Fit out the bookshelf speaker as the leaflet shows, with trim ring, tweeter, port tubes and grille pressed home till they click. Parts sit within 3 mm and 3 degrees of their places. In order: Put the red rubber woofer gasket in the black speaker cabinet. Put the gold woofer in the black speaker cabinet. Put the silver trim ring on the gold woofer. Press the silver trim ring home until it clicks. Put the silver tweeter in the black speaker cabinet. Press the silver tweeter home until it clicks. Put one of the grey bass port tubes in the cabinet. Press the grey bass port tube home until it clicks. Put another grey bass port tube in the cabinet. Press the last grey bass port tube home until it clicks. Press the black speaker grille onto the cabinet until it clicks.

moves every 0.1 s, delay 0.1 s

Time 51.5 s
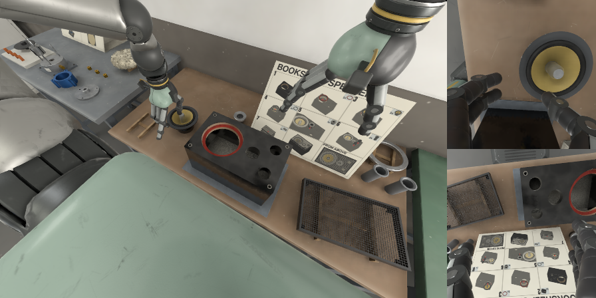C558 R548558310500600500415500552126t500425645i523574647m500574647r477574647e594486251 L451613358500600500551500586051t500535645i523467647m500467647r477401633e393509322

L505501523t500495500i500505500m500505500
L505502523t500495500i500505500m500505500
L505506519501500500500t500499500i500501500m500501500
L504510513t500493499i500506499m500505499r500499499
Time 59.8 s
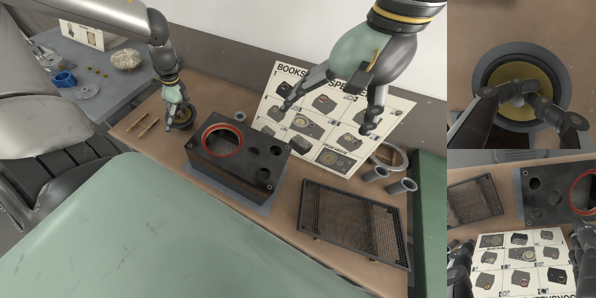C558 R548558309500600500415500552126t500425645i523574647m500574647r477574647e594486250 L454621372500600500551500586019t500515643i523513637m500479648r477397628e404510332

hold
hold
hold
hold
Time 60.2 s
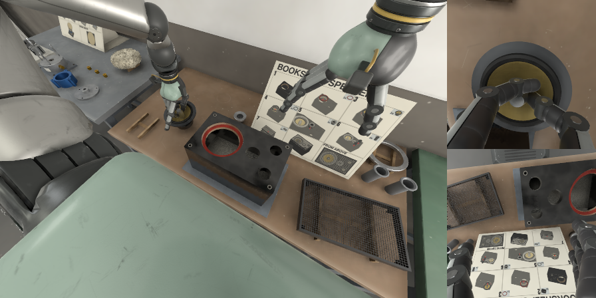C558 R548558309500600500415500552126t500425645i523574647m500574647r477574647e594486250 L454619372500600500551500586019t500515643i523513637m500479648r477397628e404508331

L500490499499500501500
L500484499498500502500
L500478499497500502500
L500475499496500503500
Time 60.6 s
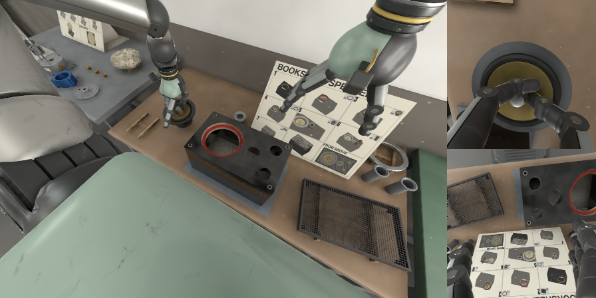C558 R548558309500600500415500552126t500425645i523574647m500574647r477574647e594486250 L454616372498600497551503586019t500515643i523513637m500479648r477397628e405507331

L500474500496500503500
L501475500496500503500
L501479499496500503500
L501484499497500502500
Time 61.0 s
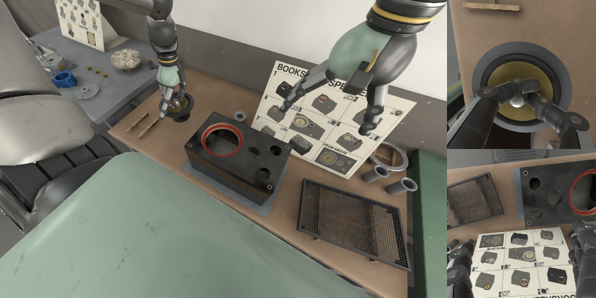C558 R548558309500600500415500552126t500425645i523574647m500574647r477574647e594486250 L454606372494599490550511586019t500515643i523513637m500478648r477397628e411500330

L500489498
hold
hold
hold
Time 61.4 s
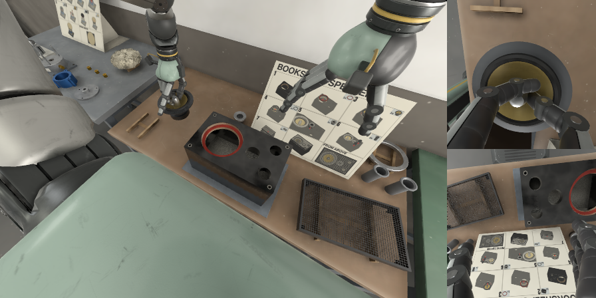C558 R548558309500600500415500552126t500425645i523574647m500574647r477574647e594486250 L454604372493599489550513586019t500515643i523513637m500478648r477397628e412499329

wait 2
L501495498
L501493498
L502490498
L502486498
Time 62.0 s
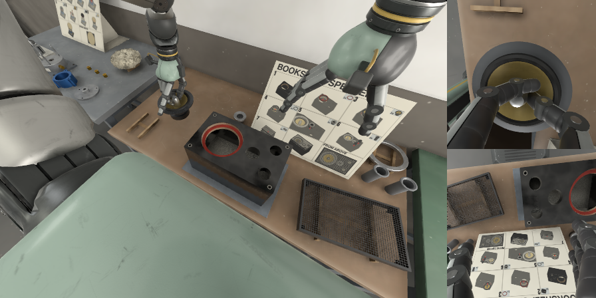C558 R548558309500600500415500552126t500425645i523574647m500574647r477574647e594486250 L454603372493599489550513585019t500515643i523513637m500478648r477397628e412499329

L502481497
L502477496
L503472496
L504469496
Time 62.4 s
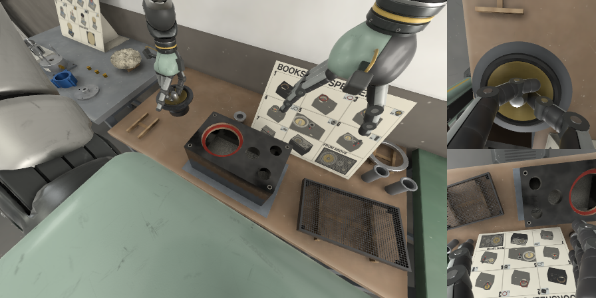C558 R548558309500600500415500552126t500425645i523574647m500574647r477574647e594486250 L455596371493599489550513585019t500515643i523513637m500478648r477397628e412494326

L505469496499500501500
L507472494
L510478490
L513484485
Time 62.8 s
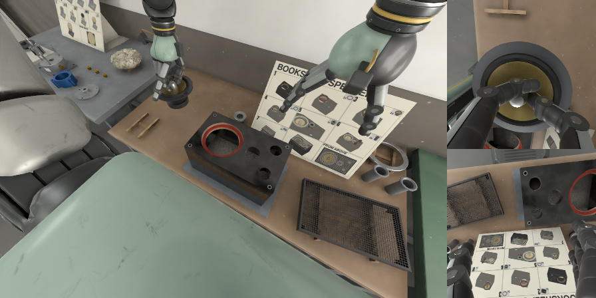C558 R548558309500600500415500552126t500425645i523574647m500574647r477574647e594486250 L457586370492599488550514585019t500515643i523513637m500478648r477397628e415490323

L517490481
L521494479
L522496478
L522496477
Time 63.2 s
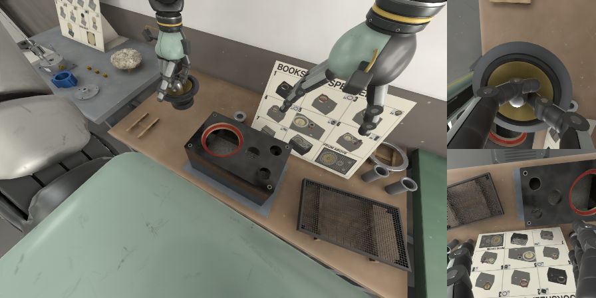C558 R548558309500600500415500552126t500425645i523574647m500574647r477574647e594486250 L464582363492599489550514585019t500515643i523513637m500478648r477397628e416488321

L523495476
L522495476
L522496477
L522498478e510501507
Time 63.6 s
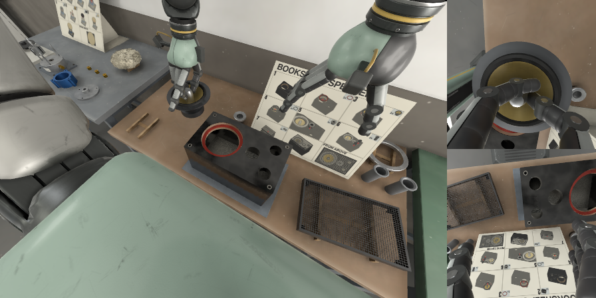C558 R548558309500600500415500552126t500425645i523574647m500574647r477574647e594486250 L473582354492599489550514585019t500515643i523513637m500478648r477397628e418486321

L521498479e508507512
L521497479500500500500e509506511
L522496478
L522496477
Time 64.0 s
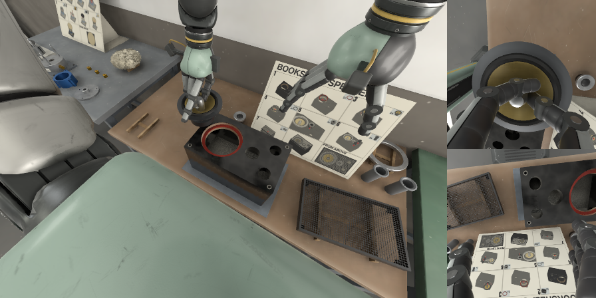C558 R548558309500600500415500552126t500425645i523574647m500574647r477574647e594486250 L483582345492599489550514585019t500515643i523513637m500478648r477397628e421488325

L522497476499500500500e514503510
L521498476e515506512
L519499480e516503508
L517500483500500500500
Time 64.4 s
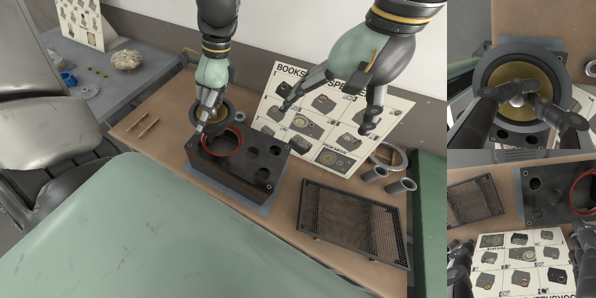C558 R548558309500600500415500552126t500425645i523574647m500574647r477574647e594486251 L492582335491599488550514585019t500515643i523513637m500478648r477397628e426489328

L512504486
L508507489e510507510
L505507494e506511512
L503506497e505510510
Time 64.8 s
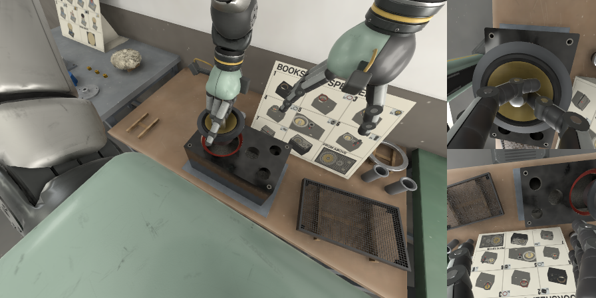C558 R548558309500600500415500552126t500425645i523574647m500574647r477574647e593486251 L498585330491599488550514585019t500515643i523513637m500478648r477397628e431490331

L501503498e504506506
L500501498e503502503
Le503500500
hold
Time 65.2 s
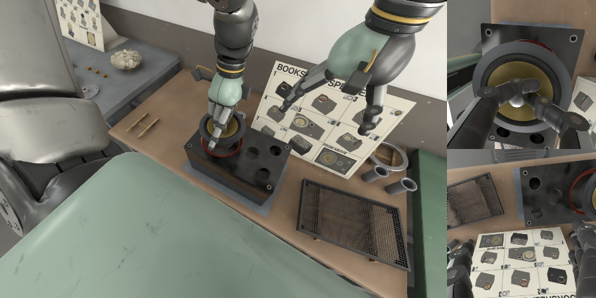C558 R548558309500600500415500552126t500425645i523574647m500574647r477574647e594486250 L499588329491599488550515585019t500515643i523513637m500478648r477397628e432493334

hold
hold
hold
L501499499
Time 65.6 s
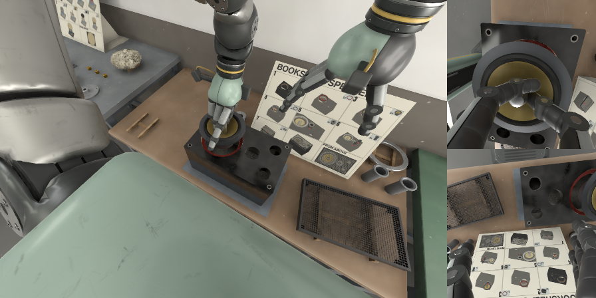C558 R548558309500600500415500552126t500425645i523574647m500574647r477574647e594486250 L498588329491599488550515585019t500515643i523513637m500478648r477397628e432493334

L501500499
L500502498
L500502499
L500502499
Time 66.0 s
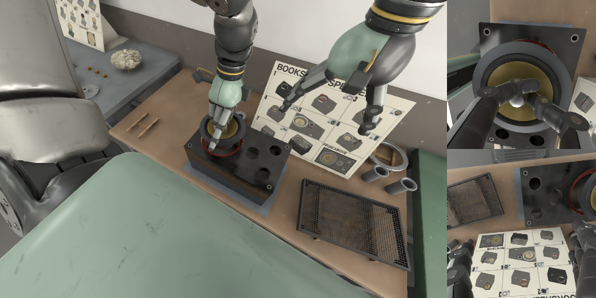C558 R548558309500600500415500552126t500425645i523574647m500574647r477574647e594486250 L499590329491599488550515585019t500515643i523513637m500478648r477397628e433493334

L500502499
L500503499
L500503499
L500502499
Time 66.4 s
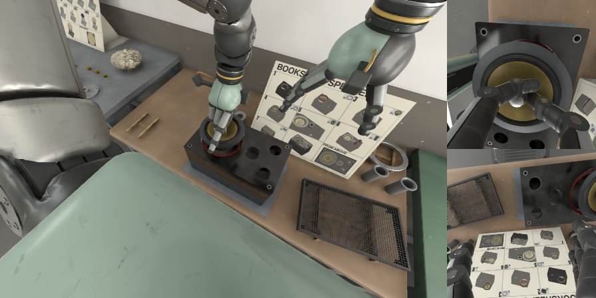C558 R548558309500600500415500552126t500425645i523574647m500574647r477574647e594486250 L498592330492599488550515585019t500515643i523513637m500478648r477397628e433494335

L500502499
L500502499
L500502498
L500502498
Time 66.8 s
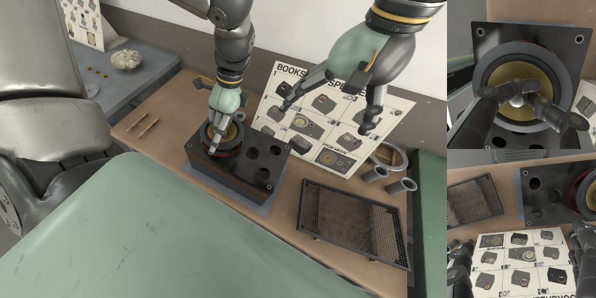C558 R548558309500600500415500552126t500425645i523574647m500574647r477574647e594486250 L498595330491599488550515585019t500515643i523513637m500478648r477397628e434495336

L501502498
L501502499
L500502499e503507505
L500502498e502509507
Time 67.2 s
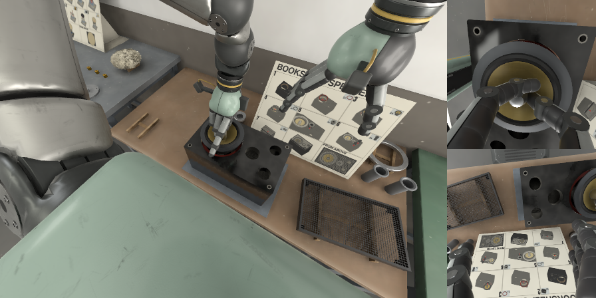C558 R548558309500600500415500552126t500425645i523574647m500574647r477574647e594486250 L498598330491599488550515585019t500515643i523513637m500478648r477397628e434497338

L500502498e501508506
L500502499e503508505
L500502499
L501502499
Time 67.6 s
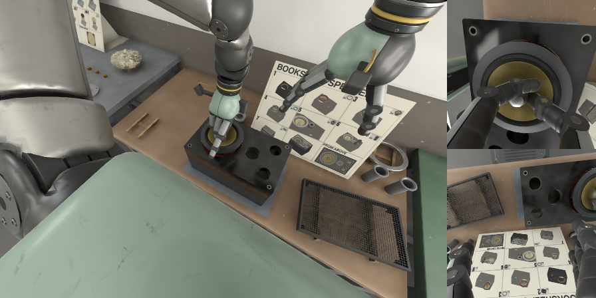C558 R548558309500600500415500552126t500425645i523574647m500574647r477574647e594486250 L498600330491599488550515585019t500515643i523513637m500478648r477397628e434500340

L501502499
L501502499
L500501499
L500499499
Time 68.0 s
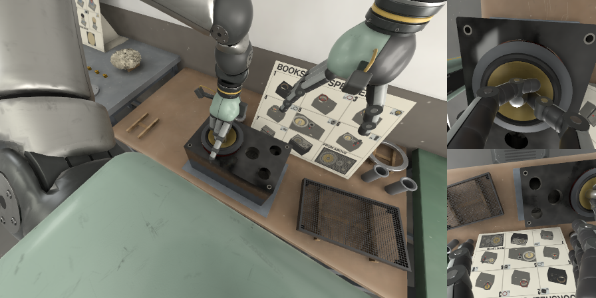C558 R548558309500600500415500552126t500425645i523574647m500574647r477574647e594486250 L498602330491599488550514585019t500515643i523513637m500478648r477397628e435501341

hold
hold
hold
L500498498
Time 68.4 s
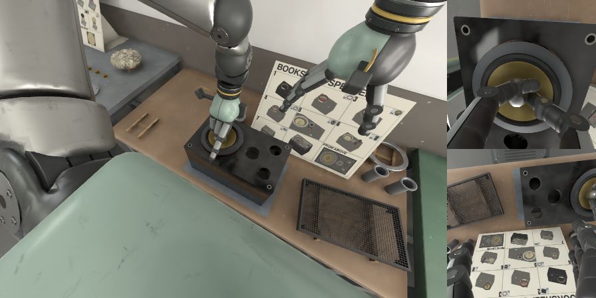C558 R548558309500600500415500552126t500425645i523574647m500574647r477574647e594486250 L498603330492599488550515585019t500515643i523513637m500478648r477397628e435501341

L500500498
L500501499
L501500499
L501499499
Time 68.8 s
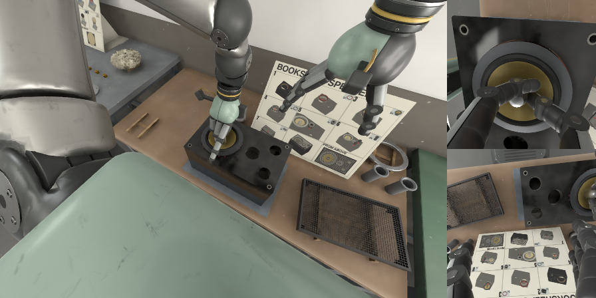C558 R548558309500600500415500552126t500425645i523574647m500574647r477574647e594486250 L498604330491599488550515585019t500515643i523513637m500478648r477397628e435502341

L500500498
L500500499
L501500499
L501500499
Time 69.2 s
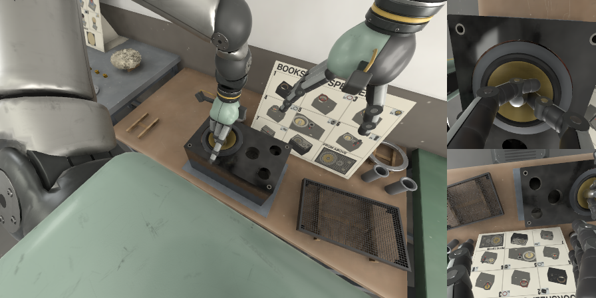C558 R548558309500600500415500552126t500425645i523574647m500574647r477574647e594486250 L498605330491599488550515585019t500515643i523513637m500478648r477397628e436502342

L501500498
L501500498
L500499498
L500499498
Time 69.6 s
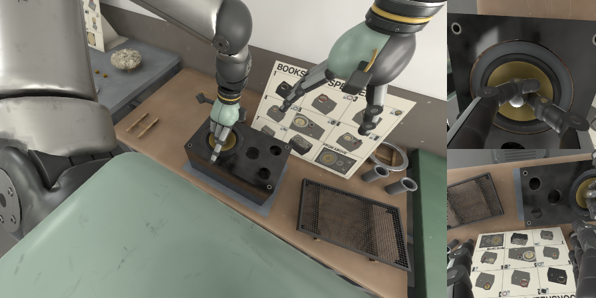C558 R548558309500600500415500552126t500425645i523574647m500574647r477574647e594486250 L498607330491599488550515585019t500514643i523513637m500478648r477397628e437503342

L499499499
L499499499
L499500499
hold
L500497499
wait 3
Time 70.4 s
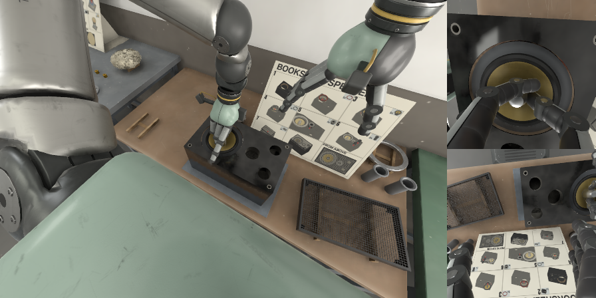C558 R548558309500600500415500552126t500425645i523574647m500574647r477574647e594486250 L498607330491599488550515585019t500514643i523513637m500478648r477397628e437503342

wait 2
Lt500505500m500500499
Lt500511500m500489500
Lt500515500
Lt500514499m500489499
L500501498t500503501m500496499
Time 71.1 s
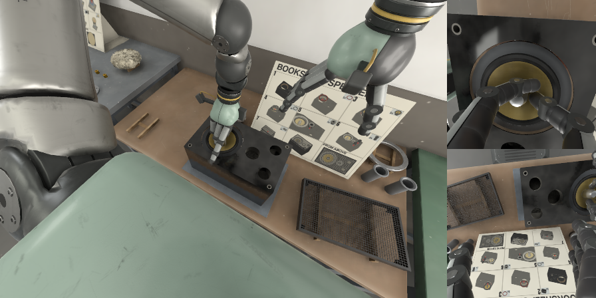C558 R548558309500600500415500552126t500425645i523574647m500574647r477574647e594486251 L498607330491599488550515585033t500522643i523513637m500471648r477397628e436503342

Lt500497502m500501499
L500501499t500491503m500504500
hold
Lt500493502
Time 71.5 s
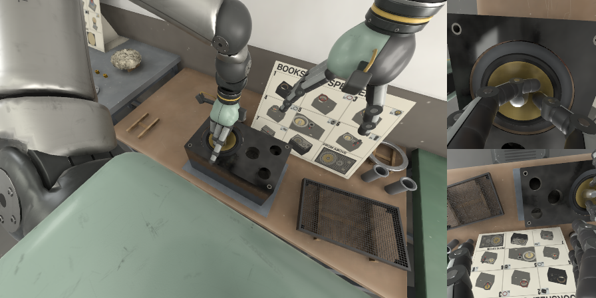C558 R548558310500600500415500552126t500425645i523574647m500574647r477574647e594486251 L498607330491599488550514585034t500521644i523513637m500469647r477397628e437503343

Lm500501500
Lm500500499
hold
hold
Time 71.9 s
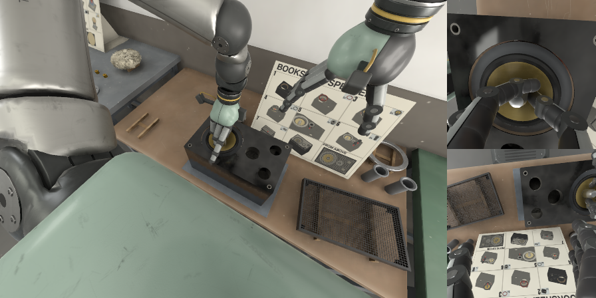C558 R548558309500600500415500552126t500425645i523574647m500574647r477574647e594486251 L498607330491599488550515585028t500517646i523513637m500471647r477397628e437503343

L500496498
L499491498
L499484498
L499477498
L499469500
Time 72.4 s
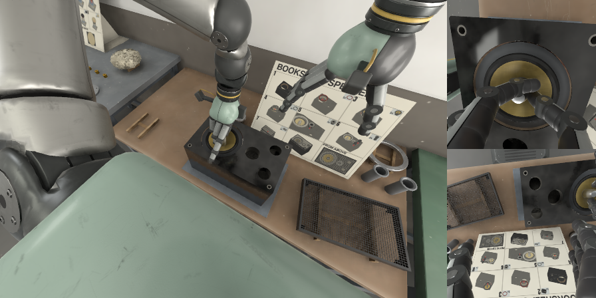C558 R548558309500600500415500552126t500425645i523574647m500574647r477574647e593486250 L498604330491599488550515585029t500517646i523513637m500471647r477397628e435501341

L498467504
L493473513501500500500
L487482521502500499500e485499495
L483489528502500499500e482504497
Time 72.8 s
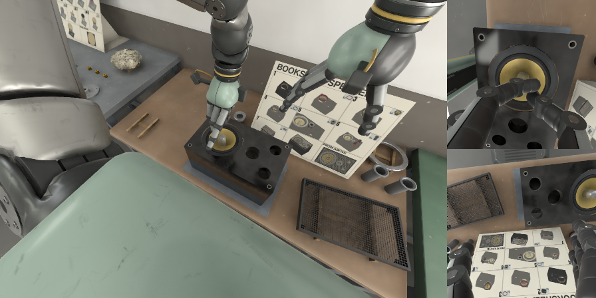C558 R548558309500600500415500552126t500425645i523574647m500574647r477574647e594486251 L496591333492599489550514585028t500516646i523513637m500471647r477397628e430496336

L480493532502500499500e484499493
L480493533503500499500e486495490
L480493532503500499500e487497493
L479495533503500499500e489499494
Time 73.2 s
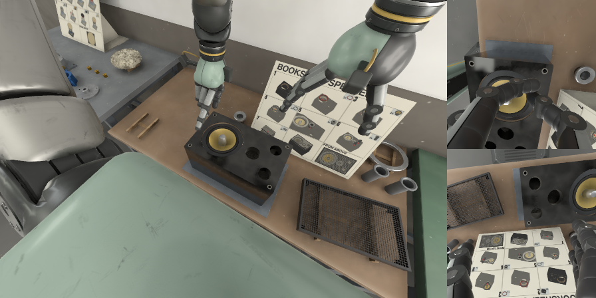C558 R548558309500600500415500552126t500425645i523574647m500574647r477574647e594486250 L488587347494599492550510586028t500516646i523513637m500471647r477397628e422496333

L480496534503500498500e493495492
L479495535503500498500
L478493534503500499500
L478493532503500499500
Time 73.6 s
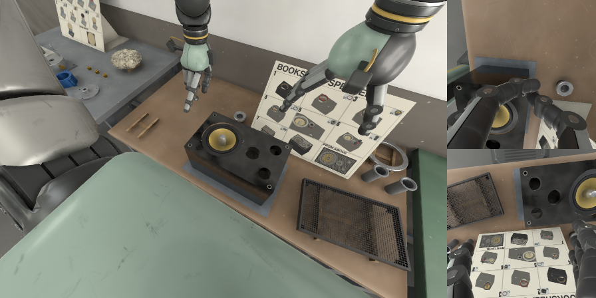C558 R548558309500600500415500552126t500425645i523574647m500574647r477574647e594486250 L479586362497600495551506586028t500516646i523513637m500471647r477397628e417495330

L480494530503500499500
L483495525503500499500e501497498
L486496520e504493496
L491497512e505495498
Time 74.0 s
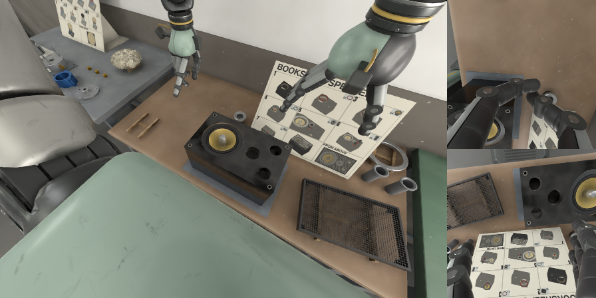C558 R548558309500600500415500552126t500425645i523574647m500574647r477574647e594486250 L470583376499600498551502586028t500516646i523513637m500471647r477397628e415495328

L496498507501500500500
hold
hold
hold
